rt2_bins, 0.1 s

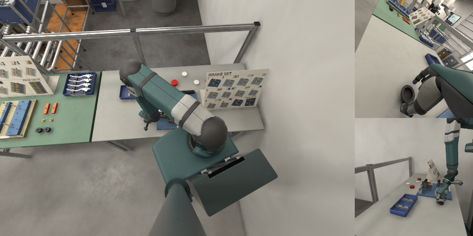R 435 200 27, 0 0 -100, 90 44 0, 38, tips 15 10 125, 15 84 126, 7 44 74. Base. Head -25 68. Camera -8 150 1002, 34 -16 -93, -42 -91 0

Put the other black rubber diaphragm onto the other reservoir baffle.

0 128 128 126 128 128 128 152 128 128 128 128 128 128 128 128 128 128 128 128 128 128
